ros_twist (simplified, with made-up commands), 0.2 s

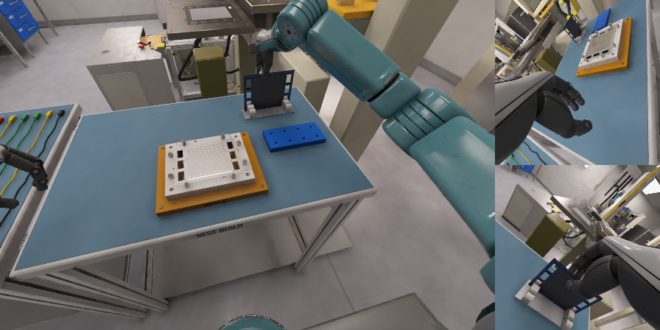R 717 -201 175, 26 1 -96, 96 0 26, 11, tips 15 34 124, 23 60 125, 6 60 125. L 450 320 137, 3 -3 -100, -70 71 -4, 29, tips 15 -25 124, 23 -69 125, 6 -69 126. Base. Head -14 50. Camera 164 -19 445, 62 -16 -77, -24 -97 0

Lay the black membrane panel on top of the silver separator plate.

right_twist: {linear: {x: 0.157, y: -0.121, z: 0.012}, angular: {x: -0.03, y: 0.35, z: 0.01}}
right_gripper: {position: 0.011}
right_thumb: {thumb_x: 0.000, thumb_y: 0.000, thumb_z: 0.000}
right_index: {index_x: 0.000, index_y: 0.000, index_z: 0.000}
right_middle: {middle_x: 0.000, middle_y: 0.000, middle_z: 0.000}
left_twist: {linear: {x: 0.000, y: 0.000, z: 0.000}, angular: {x: 0.00, y: 0.00, z: 0.00}}
left_gripper: {position: 0.029}
left_thumb: {thumb_x: 0.000, thumb_y: 0.000, thumb_z: 0.000}
left_index: {index_x: 0.000, index_y: 0.000, index_z: 0.000}
left_middle: {middle_x: 0.000, middle_y: 0.000, middle_z: 0.000}
cmd_vel: {linear: {x: 0.000, y: 0.000}, angular: {z: 0.00}}
head: {pan: 0.00, tilt: 0.00}
